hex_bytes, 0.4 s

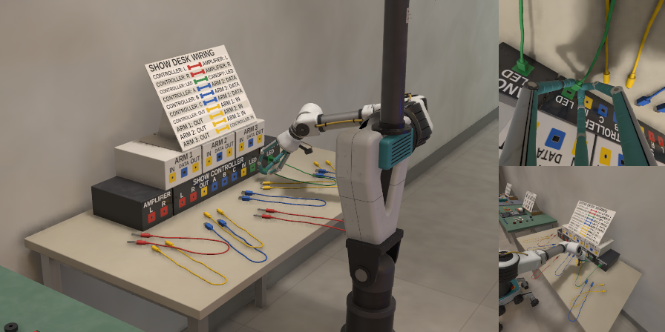R 58 903 2366, -52 80 31, -51 -1 -86, 7, tips 0 -21 198, 1 2 198, -6 2 200. Base. Camera 940, 0 35 94, 100 -1 0

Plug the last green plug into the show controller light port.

7697EC87B8057D17EDDC8800800800800800800800800800800800800
